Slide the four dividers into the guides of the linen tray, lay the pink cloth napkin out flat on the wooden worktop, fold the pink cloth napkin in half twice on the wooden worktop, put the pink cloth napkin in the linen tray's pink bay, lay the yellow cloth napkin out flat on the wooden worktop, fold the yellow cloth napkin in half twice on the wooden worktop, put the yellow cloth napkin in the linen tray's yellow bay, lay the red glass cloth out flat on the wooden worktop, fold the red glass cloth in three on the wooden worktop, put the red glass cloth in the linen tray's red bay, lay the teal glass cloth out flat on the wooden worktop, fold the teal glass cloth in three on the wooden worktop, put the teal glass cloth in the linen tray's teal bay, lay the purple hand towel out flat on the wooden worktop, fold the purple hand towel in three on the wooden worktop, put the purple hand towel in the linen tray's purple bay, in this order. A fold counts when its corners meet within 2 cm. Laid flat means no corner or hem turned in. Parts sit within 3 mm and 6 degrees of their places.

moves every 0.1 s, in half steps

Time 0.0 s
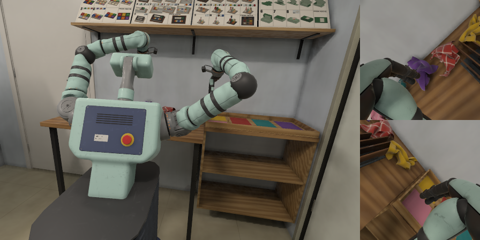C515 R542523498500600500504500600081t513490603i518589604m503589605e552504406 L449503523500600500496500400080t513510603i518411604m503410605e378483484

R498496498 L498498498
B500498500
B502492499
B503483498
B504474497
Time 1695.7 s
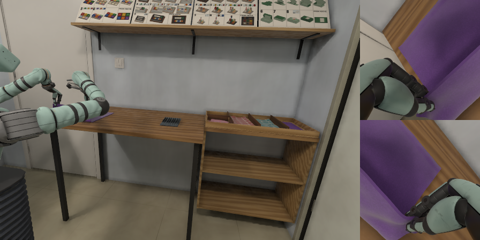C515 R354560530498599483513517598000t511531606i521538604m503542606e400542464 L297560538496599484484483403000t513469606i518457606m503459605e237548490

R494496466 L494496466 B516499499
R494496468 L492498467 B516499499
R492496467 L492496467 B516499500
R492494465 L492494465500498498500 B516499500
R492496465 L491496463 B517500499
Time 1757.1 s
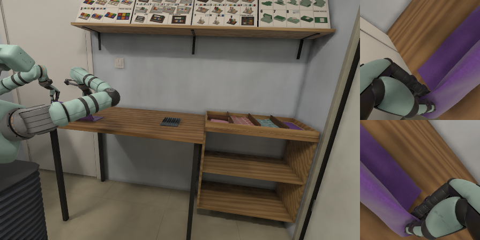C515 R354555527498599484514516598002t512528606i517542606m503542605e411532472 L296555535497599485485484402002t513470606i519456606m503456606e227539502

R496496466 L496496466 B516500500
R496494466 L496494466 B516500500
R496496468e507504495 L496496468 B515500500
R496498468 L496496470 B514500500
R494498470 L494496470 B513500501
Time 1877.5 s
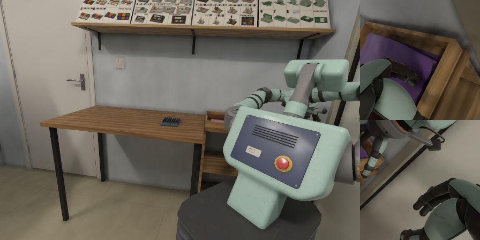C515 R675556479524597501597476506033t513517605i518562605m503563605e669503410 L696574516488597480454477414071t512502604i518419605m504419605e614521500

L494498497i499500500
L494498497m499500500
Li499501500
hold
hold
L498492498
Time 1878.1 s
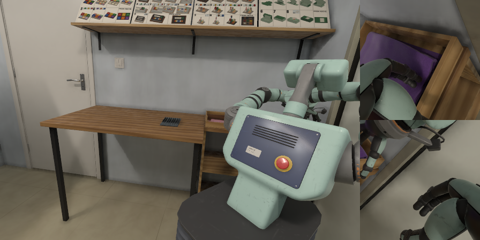C515 R675556479524597501597476506033t513517605i518562605m503563605e669503410 L695574516488597480454477414070t512502604i517420605m504419605e613521501

L498488498
L498484496
L498482496i501500500
L499480494504494498500
L499480492508488497500
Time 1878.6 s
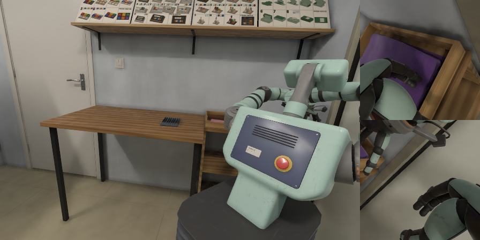C515 R675556479524597501597476506033t513517605i518562605m503563605e669503410 L695571516490597480455478413070t512502604i518420605m503419605e613519500

L499480492510482497500
L501478490510480497500
L501480490512478497500
L501480490512478497500
L499480490512478497500
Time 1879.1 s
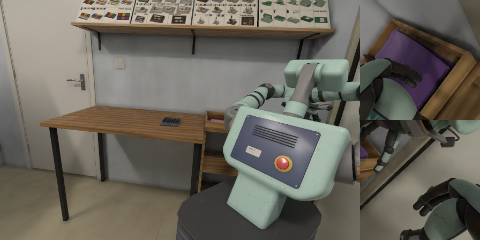C515 R675556479524597501597476506033t513517605i518562605m503563605e669503410 L696567515495599487470487405070t512502604i518420605m503419605e615515496

L499480490512480497500
L499484492510484497500
L499486494506488499500
L498492496504494500500
L498494498502498500500
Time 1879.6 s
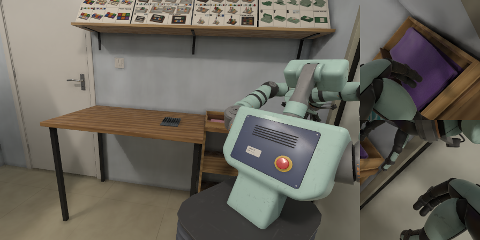C515 R675556479524597501597476506033t513517605i518562605m503563605e669503410 L696563514499600495485495401070t512502604i518420605m503419605e617513492

hold
hold
L498500498498504500500
L498502500494510501500
L498504504492514503500
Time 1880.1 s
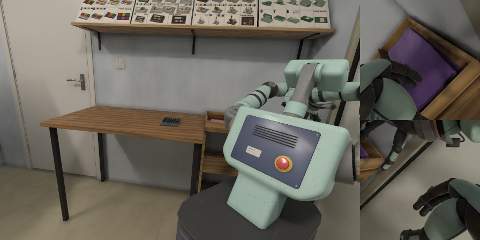C515 R675556479524597501597476506033t513517605i518562605m503563605e669503410 L696564514499600493482493402070t512502604i518420605m503419605e616513493

L497506506490518503500
L497506504490520503500
L497506504490520503500
L497506504488520503500
L497506504488520503500
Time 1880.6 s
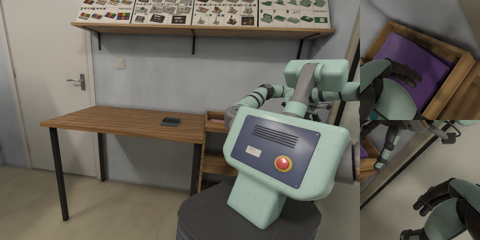C515 R675556479524597501597476506033t513517605i518562605m503563605e669503410 L696566516493599484465483408070t512502604i518420605m503419605e614517498

L497508506490520503500
L498510504490518503500
L498512500494512503500
L498510498
L500512496
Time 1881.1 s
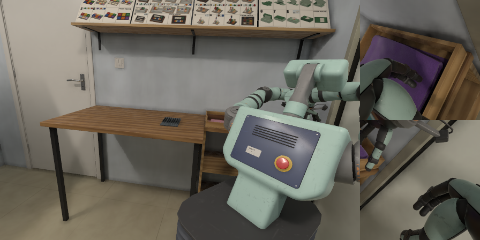C515 R675556479524597501597476506033t513517605i518562605m503563605e669503410 L695569517488597479454476415070t512502604i518420605m503419605e614520500

L500512496
L498512496
L498510496
L498508496
L500506496
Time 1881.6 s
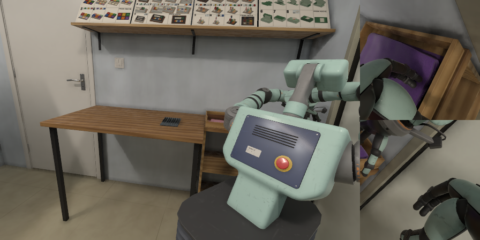C515 R675556479524597501597476506033t513517605i518562605m503563605e669503410 L695574517488597479454476415070t512502604i518420605m503419605e614522501

L500502496
hold
hold
Li500499500
L498498498
hold
L498498496
Li499500500m501500500
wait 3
Lm500500501
L498498498
hold
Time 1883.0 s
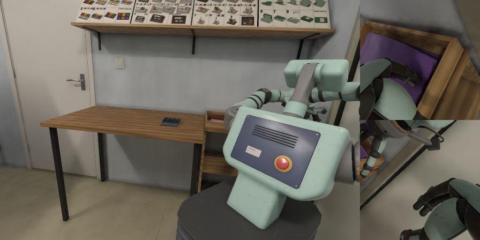C515 R675556479524597501597476506033t513517605i518562605m503563605e669503410 L696575517488597479454476415071t512502604i517419605m504419606e614522501

L496498497
L494498497i501499500
L494498499
L494498499
L494498499m499501499
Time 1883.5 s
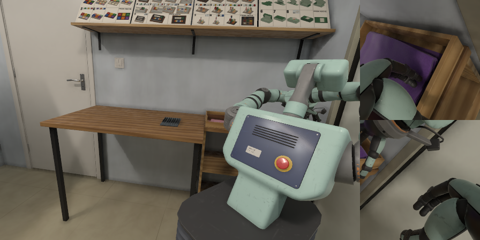C515 R675556479524597501597476506033t513517605i518562605m503563605e669503410 L695575517488597479454476415071t512502604i518419605m504419606e613522502

L494496499
L492496499i500501500
L492498499i499501500
hold
L494498497
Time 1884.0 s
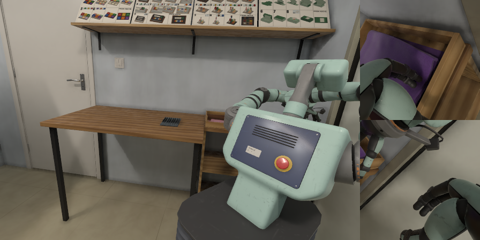C515 R675556479524597501597476506033t513517605i518562605m503563605e669503410 L694575517488597479454476415070t512502604i518419605m503420605e612522502

L494498497
hold
L496496498
hold
hold
L498498498m500499501
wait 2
L498492496
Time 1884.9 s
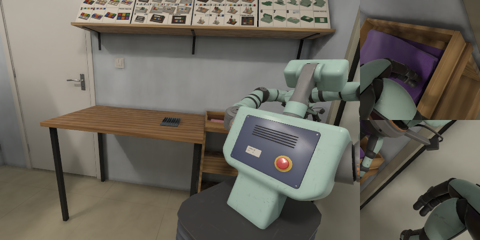C515 R675556479524597501597476506033t513517605i518562605m503563605e669503410 L693575517488597479454476415070t512502604i518419605m504419606e611522503

L498488496
L500484498
L500482498m499500500
L498480496502494498500m500500499
L497478494506488497500
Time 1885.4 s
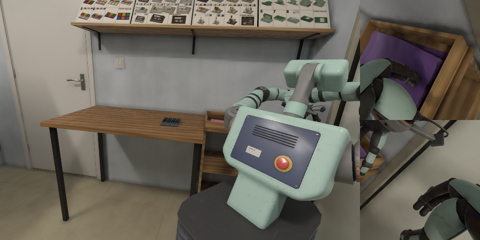C515 R675556479524597501597476506033t513517605i518562605m503563605e669503410 L693571517489597479455477414071t512502604i517419605m503419606e611520502

L497478494508482497500
L495480495510480497500
L495480495510478497500
L498480496510478497500
L500478496510478497500
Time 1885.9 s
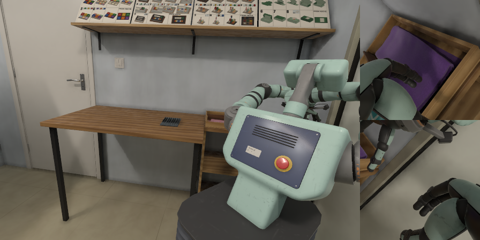C515 R675556479524597501597476506033t513517605i518562605m503563605e669503410 L693566517495599486472485405071t512502604i517419605m504419605e612515499

L498480496510478497500
L497482494508482499500
L497484494506488499500
hold
hold
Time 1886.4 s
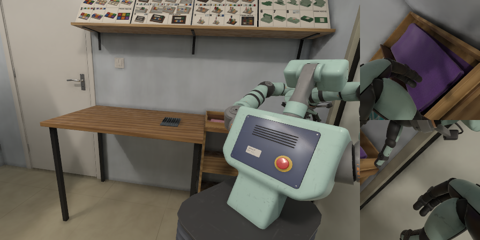C515 R675556479524597501597476506033t513517605i518562605m503563605e669503410 L693563517499600492486491401071t512502604i517419605m504419605e613513496

L498496498500500500500
hold
hold
L500498498500506500500
L502500500498514502500t500499500m500501500
L504500502498524502500
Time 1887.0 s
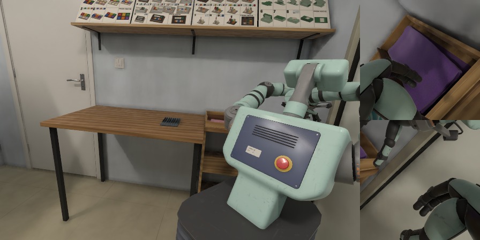C515 R675556479524597501597476506033t513517605i518562605m503563605e669503410 L693563517497600491478490403070t512502604i517419605m504419605e613513497

L504500502498530502500t500498500i500501500
L504502503496532502500t500499500
L506500503496532502500t500499500m500501500
L506500503496532502500
L506500503496534502500i500501500m500501500
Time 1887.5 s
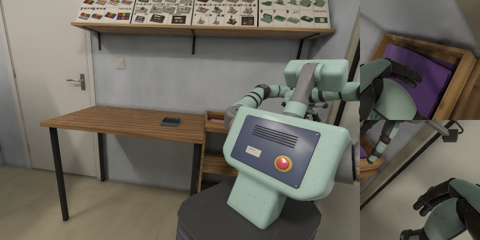C515 R675556479524597501597476506033t513517605i518562605m503563605e669503410 L695564518491599490450486414067t513500604i517420605m504420605e611517501

L504500503496532502500
L504500503498532502500t500499500
L504500503498532502500m500501500
L504502502496532502500t500498500i500501500
L506502501496532502500t500499500m500501500
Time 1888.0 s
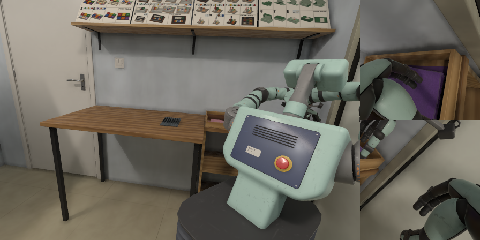C515 R675556479524597501597476506033t513517605i518562605m503563605e669503410 L697565520486598490429483432065t513499604i517421605m504421605e611522503

L506500503496532502500t500499500
L506500501496532502500m500501500
L506500501498532502500i500501500m500501500
L506502501498532502500
L506502501496532502500t500499500
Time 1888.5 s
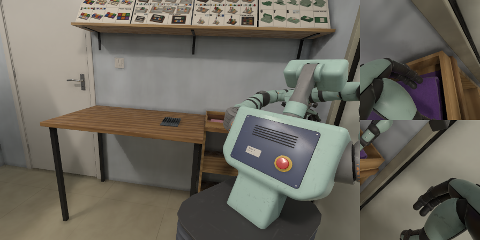C515 R675556479524597501597476506033t513517605i518562605m503563605e669503410 L699566521480598493411479461063t513498604i517423605m504422605e614527503

L504502500496532502500i500501500m500501500
L504502500498530502500
L502502498500522502500
L500506498500512502500
L498506498
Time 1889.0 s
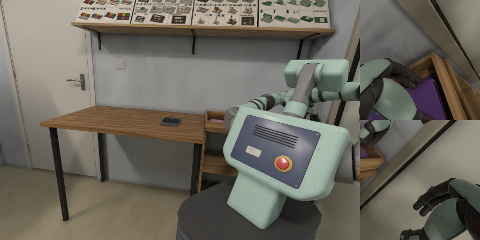C515 R675556479524597501597476506033t513517605i518562605m503563605e669503410 L701568522476597496405476480062t513498604i517423605m504423605e619530498

L498508496
L495508495
L495508493
L495506495
L496506497
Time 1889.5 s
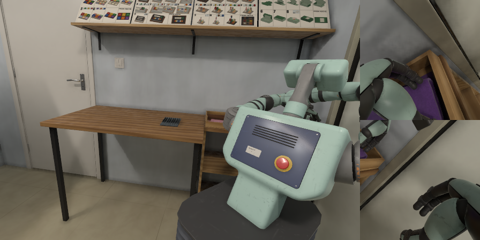C515 R675556479524597501597476506033t513517605i518562605m503563605e669503410 L701571522476597496405476480062t513498604i517423605m504423605e619532499

L496508497
L498508496
L498506496
L495506495
L495504495
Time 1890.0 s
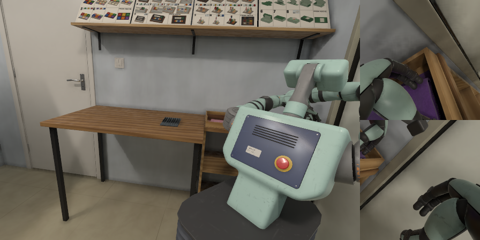C515 R675556479524597501597476506033t513517605i518562605m503563605e669503410 L701574522476597496405476480062t513498604i517423605m504423605e618533500

L496502497
hold
L496500497i501501500
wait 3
Lm500501501
hold
Li500502501
hold
Li499502501
Li499502500m499501500
hold
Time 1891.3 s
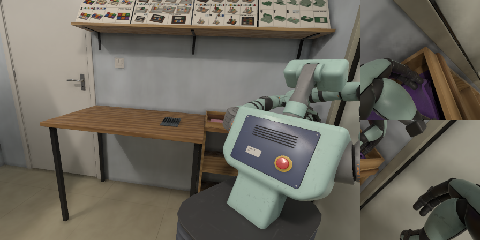C515 R675556479524597501597476506033t513517605i518562605m503563605e669503410 L701574522477597496405476480061t513498604i517424606m503424606e618534500

hold
hold
Lm500500499
Li501500500
hold
hold
hold
Li500499499
hold
Li500499500m501499501
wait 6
Lm499501500
hold
hold
Lm500501499
hold
hold
hold
hold
hold
Lm500500501
hold
hold
hold
Li500501500
hold
Lm500500499
hold
hold
L495494495
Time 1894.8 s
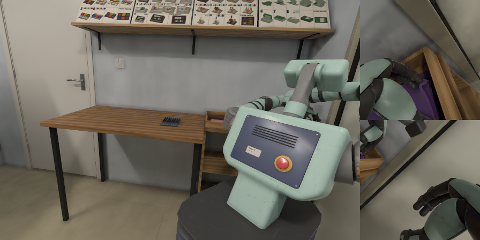C515 R675556479524597501597476506033t513517605i518562605m503563605e669503410 L701574522476597496405476480061t513498604i518424605m503424605e618534500

L495490495e507496491
L495490495e507494491
L495490495500502500500
L493488495m500500501
L493488495
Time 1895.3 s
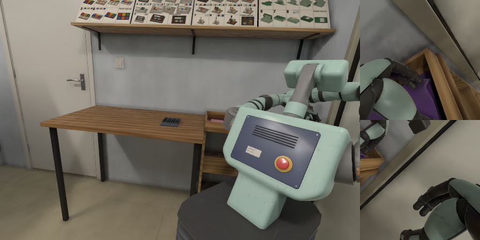C515 R675556479524597501597476506033t513517605i518562605m503563605e669503410 L700573522476597496405476481061t513498604i518424605m503424605e618532501

L496488497i500499500
L496486497
L496484497
L498480496502500496500
L500472496501500492500
